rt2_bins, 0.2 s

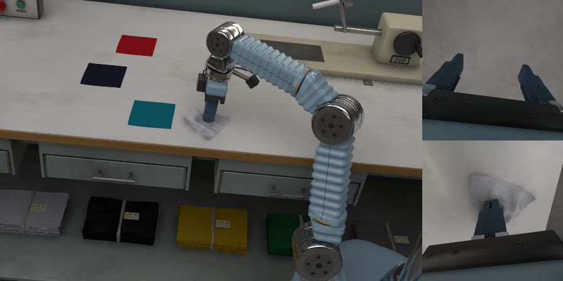R 77 -595 873, 5 -5 -100, 69 72 0, 2. L 424 202 956, 0 0 -100, 0 100 0, 94. Camera 981 214 1768, -59 -51 -63, -72 69 11

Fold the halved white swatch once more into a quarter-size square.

0 128 128 126 128 128 128 204 128 128 128 128 128 128 0
